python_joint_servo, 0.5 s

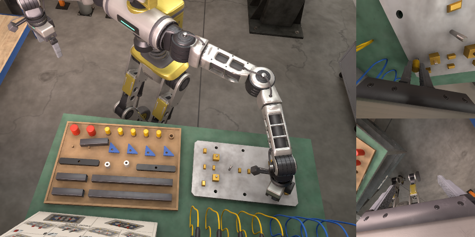R joints 83 53 -57 123 -78 115 -109, 343 -213 226, 0 0 -100, 0 -100 0, 110. L joints 94 106 -106 59 -97 69 -128, 157 788 56, -3 26 -97, -99 -11 0, 19. Torso joints 407. Base. Camera 639 666 1032, -42 -31 -85, -66 75 6
right.servo_j([1.450, 0.933, -0.993, 2.148, -1.358, 2.010, -1.900])
right.gripper.move(0.110)
left.servo_j([1.637, 1.858, -1.844, 1.038, -1.688, 1.212, -2.232])
left.gripper.move(0.019)
torso.move(0.407)
base.move(0.000, 0.000, 0.000)

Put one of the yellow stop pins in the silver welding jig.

left.servo_j([1.637, 1.852, -1.864, 1.021, -1.673, 1.194, -2.242])
left.gripper.move(0.000)
